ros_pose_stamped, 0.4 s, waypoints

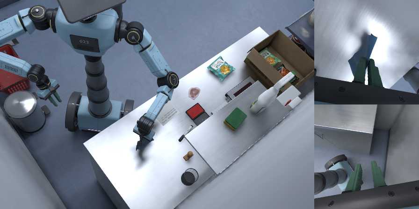R 343 -123 1134, 29 42 -86, 91 -41 11, 22. L 440 365 1032, 0 0 -100, -40 -92 0, 7. Camera 1000 320 2644, -44 6 -90, -11 99 12
right_pose: {position: {x: 0.3435, y: -0.1234, z: 1.1340}, orientation: {x: -0.802, y: -0.535, z: -0.247, w: 0.098}}
right_gripper: {position: 0.0221}
left_pose: {position: {x: 0.4405, y: 0.3646, z: 1.0316}, orientation: {x: -0.979, y: 0.205, z: -0.002, w: 0.000}}
left_gripper: {position: 0.0072}

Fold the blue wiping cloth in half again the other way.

right_pose: {position: {x: 0.3432, y: -0.1236, z: 1.1337}, orientation: {x: -0.803, y: -0.535, z: -0.241, w: 0.101}}
left_pose: {position: {x: 0.4431, y: 0.3716, z: 1.0349}, orientation: {x: -0.979, y: 0.204, z: 0.000, w: -0.001}}
left_gripper: {position: 0.0076}
